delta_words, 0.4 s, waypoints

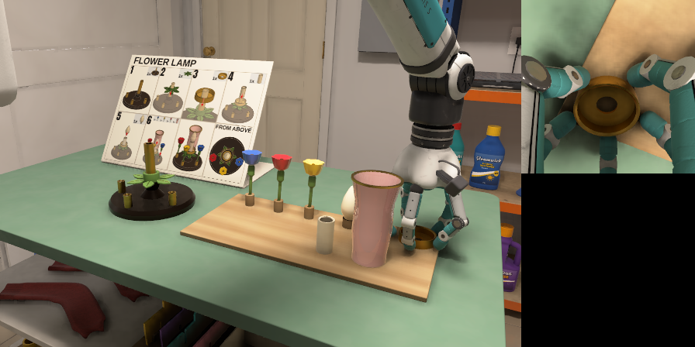R 261 313 625, 0 100 1, -61 -1 79, 62, tips 0 -38 146, 38 -12 146, 23 32 146, -23 32 146, -38 -12 146. Base. Camera 338, 0 33 95, 100 -1 0

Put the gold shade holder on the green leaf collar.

R right 0 close 21t500502500i493503500m496495500r501498500l502500500 B500500500
